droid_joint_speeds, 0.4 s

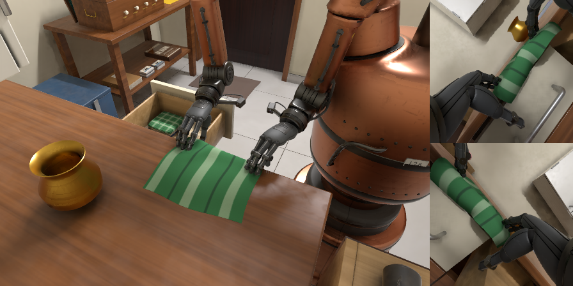R joints 70 56 -5 116 -73 -71 -11, 323 -426 845, 55 5 -84, 83 7 55, 81, tips 12 -10 103, 18 90 104, 3 90 105, -11 90 102. L joints -71 95 -3 99 59 -70 -8, 319 -256 846, 53 -13 -84, -81 22 -54, 81, tips 13 11 103, 18 -88 104, 3 -89 105, -10 -90 103. Torso joints 206. Camera 763 -144 1319, -66 -34 -67, -45 89 -1

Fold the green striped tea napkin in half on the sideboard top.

[0.00, 0.00, 0.00, 0.00, 0.00, 0.00, 0.00, 0.00, 0.000, 0.000, 0.000, 0.000, 0.000, 0.000, 0.000, -0.005, 0.001, 0.000, 0.000, 0.000, 0.00, 0.00, 0.00, 0.00, 0.00, 0.00, 0.00, 0.00, 0.000, 0.000, 0.000, 0.001, -0.001, 0.000, 0.001, 0.000, 0.003, 0.000, 0.000, 0.000, 0.000]
